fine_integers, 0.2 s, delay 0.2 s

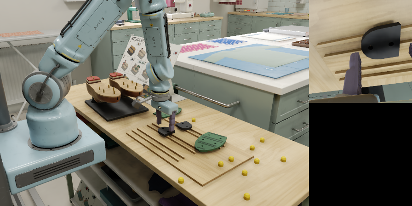R 413 -93 809, -1 0 -100, 2 -100 0, 61. Base. Camera -160 -842 1258, 55 75 -37, 80 -59 -1
41330,-9327,80925,31377,265,-102,6077,0,0,0

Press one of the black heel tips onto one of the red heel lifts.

41519,-9245,79323,31373,258,-90,6077,-2,11,0
